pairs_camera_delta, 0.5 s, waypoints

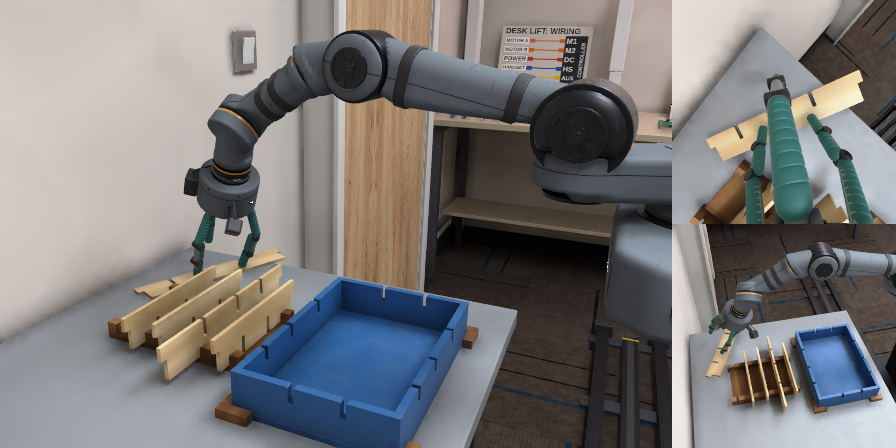R -221 61 1114, -24 73 64, 53 -45 71, 89. Base. Camera 447, 0 -95 -32

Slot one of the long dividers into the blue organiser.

position x=+38 y=+8 z=-6 rotation rx=-0.5 ry=+9.6 rz=+1.9 grip=-1 | base forward=+0 left=+0 turn_left=+0.0
